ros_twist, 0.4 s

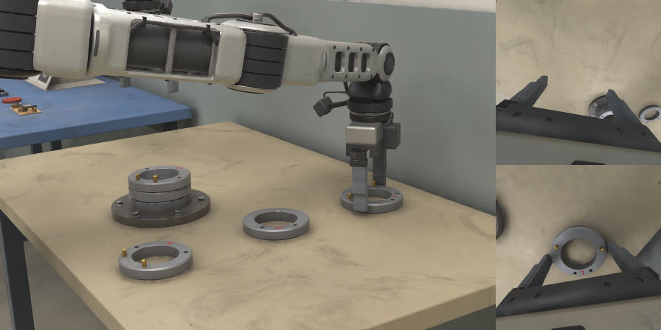R 617 -202 20, 0 0 -100, 87 48 0, 105. L 470 217 168, 0 0 -100, 27 -96 0, 110. Base. Camera -257 -1039 420, 58 77 -28, 79 -61 -4

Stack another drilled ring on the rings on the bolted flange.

right_twist: {linear: {x: 0.000, y: 0.000, z: 0.014}, angular: {x: 0.00, y: 0.00, z: 0.00}}
right_gripper: {position: 0.089}
left_twist: {linear: {x: 0.000, y: 0.000, z: 0.000}, angular: {x: 0.00, y: 0.00, z: 0.00}}
left_gripper: {position: 0.110}
cmd_vel: {linear: {x: 0.000, y: 0.000}, angular: {z: 0.000}}
